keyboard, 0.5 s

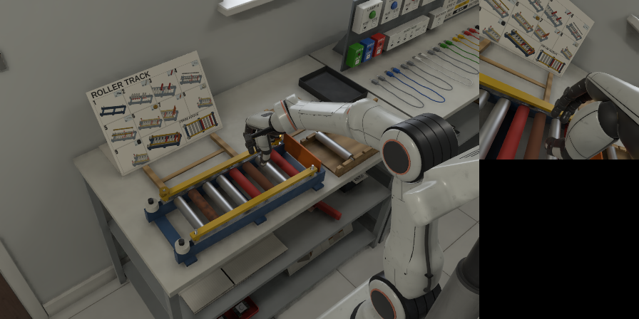R 60 960 1008, 0 100 2, -39 -2 92, 38, tips 21 37 177, 34 96 178, 9 96 178, -14 57 93, -30 56 85. Base. Camera 1106, 0 70 72, 100 0 0

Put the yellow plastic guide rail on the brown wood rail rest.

> a5 f10 s115 q10
